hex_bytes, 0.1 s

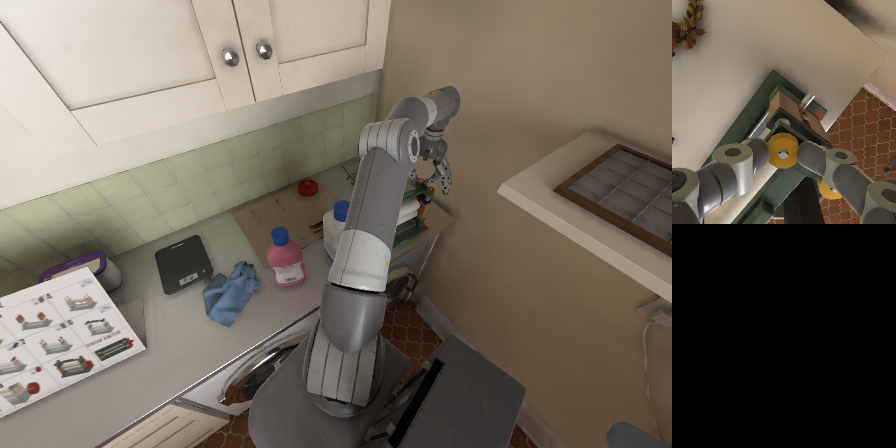R 320 638 774, 3 100 -1, 90 -3 -42, 20, tips 0 -24 176, 30 97 176, 0 20 178, -30 95 176. Base. Head -49 49. Camera 861, 0 76 65, 100 0 0

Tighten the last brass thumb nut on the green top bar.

8037FB8057F17DDAADF76800800800800800800800800800800800800800800800800800
